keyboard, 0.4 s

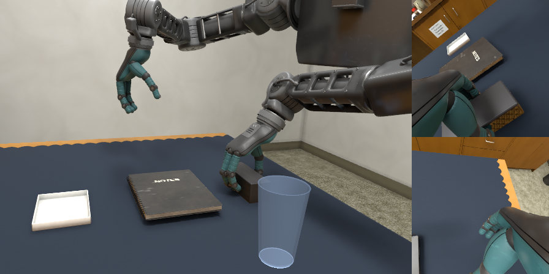R -161 142 891, 45 88 -19, -81 48 33, 80, tips 15 -1 125, 21 94 126, 4 94 125, -13 95 122. L 99 291 740, 8 100 2, 93 -8 36, 47, tips 16 -13 125, 21 -75 126, 4 -76 125, -13 -74 122. Base. Camera 316, 1 25 97, 100 -4 0

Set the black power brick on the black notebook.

L> r15 w1 x17 thumb 1 -15 -5 index 0 12 -3 middle 1 8 -2 ring 1 1 0
